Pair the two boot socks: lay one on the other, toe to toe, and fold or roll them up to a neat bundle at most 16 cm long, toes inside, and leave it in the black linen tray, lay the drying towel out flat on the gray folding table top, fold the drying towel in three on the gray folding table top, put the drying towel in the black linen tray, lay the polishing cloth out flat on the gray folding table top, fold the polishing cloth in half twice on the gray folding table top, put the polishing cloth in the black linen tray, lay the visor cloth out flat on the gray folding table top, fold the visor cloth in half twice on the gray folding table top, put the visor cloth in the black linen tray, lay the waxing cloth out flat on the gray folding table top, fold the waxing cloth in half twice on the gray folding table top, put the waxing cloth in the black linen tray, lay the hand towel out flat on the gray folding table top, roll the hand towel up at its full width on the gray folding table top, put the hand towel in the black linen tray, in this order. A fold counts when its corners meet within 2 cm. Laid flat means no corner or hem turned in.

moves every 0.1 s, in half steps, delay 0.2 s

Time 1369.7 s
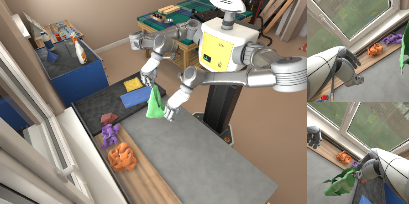C547 R486664437499600502419501441000t517544635i527555636m506552636r489551632e465641527 L512677396499600498580502560035t514475634i525424635m506424635r489423631e608601368

Rt503523491 L549520454516500511500e588530476
Rt503523491 L561528445521500515500
Rt503523491 L560530449523500516500
Rt503523491 L550532460523500516500
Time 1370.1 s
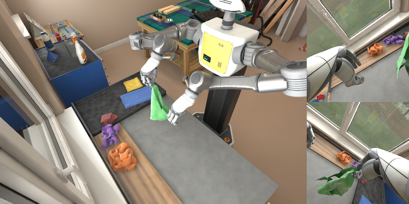C547 R485664438499600502419501441000t517544635i527555636m506552636r489551632e465641527 L518680390495600505580501560035t514475634i525424635m506424635r489423631e620605365

Rt503523491 L532532479522500518500
Rt503523491 L519534494523500519500
Rt503523491 L513536502525500517500
Rt503523491 L512538504525500517500
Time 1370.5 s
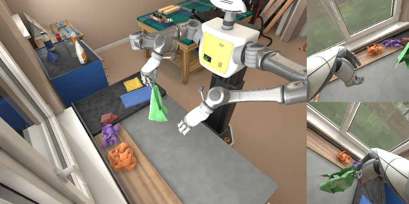C547 R486664437499600502419501441000t517544635i527555636m506552636r489551632e465641527 L528687382482596521580501560035t514475634i525424635m506424635r489423631e640613363

Rt503523491 L511538505525500517500
Rt503523491 L509542504523500516500
Rt503523491 L507544505525500517500
Rt503523491 L504544505523500516500
